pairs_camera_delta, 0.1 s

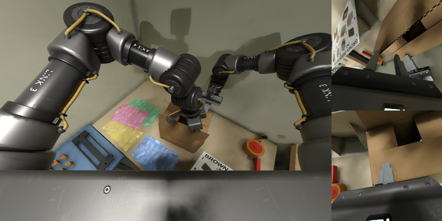R 218 19 637, -31 91 28, -89 -38 25, 0. L 140 65 497, 37 51 78, -3 -83 56, 40. Base. Head 0 56. Camera 783, 0 -56 -83

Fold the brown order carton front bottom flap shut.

R: position x=+1 y=+1 z=+2 rotation rx=+0.1 ry=+0.1 rz=+0.0 | L: position x=+7 y=-10 z=+13 rotation rx=-0.1 ry=-0.3 rz=-0.1 | base forward=+0 left=+0 turn_left=+0.0 | head pan=+0.1 tilt=+0.0
